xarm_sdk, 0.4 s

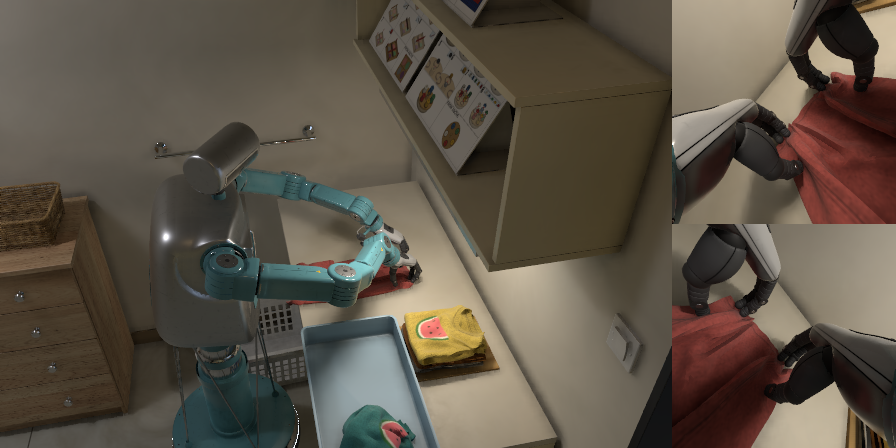R 625 -2 21, 0 0 -100, 97 24 0, 41, tips 15 19 125, 21 75 125, 4 76 126. L 621 121 20, 0 -1 -100, -98 21 0, 41, tips 15 -18 125, 21 -75 126, 4 -75 126. Base. Camera 150 -1434 1378, 14 79 -60, 98 -20 -3
right.set_servo_cartesian([625.5, -1.7, 21.0, 179.9, 0.2, 104.0])
right.set_gripper_position(367)
right.move_thumb(15.3, 18.9, 124.5)
right.move_index(21.4, 74.9, 125.4)
right.move_middle(4.2, 75.8, 125.8)
left.set_servo_cartesian([621.1, 121.0, 19.8, -179.8, -0.3, -102.4])
left.set_gripper_position(366)
left.move_thumb(14.7, -18.4, 124.5)
left.move_index(21.3, -74.8, 125.7)
left.move_middle(4.3, -74.7, 125.7)
base.move(0.0, 0.0, 0.0)

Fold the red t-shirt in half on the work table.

right.set_servo_cartesian([625.1, -1.6, 15.6, 179.9, 0.2, 104.1])
right.set_gripper_position(230)
right.move_thumb(15.8, 32.0, 122.0)
right.move_index(20.4, 66.7, 123.9)
right.move_middle(4.2, 70.6, 124.3)
left.set_servo_cartesian([621.1, 121.0, 16.1, -179.9, -0.3, -102.4])
left.set_gripper_position(223)
left.move_thumb(15.8, -31.7, 122.5)
left.move_index(20.8, -65.9, 124.0)
left.move_middle(4.3, -69.9, 124.4)
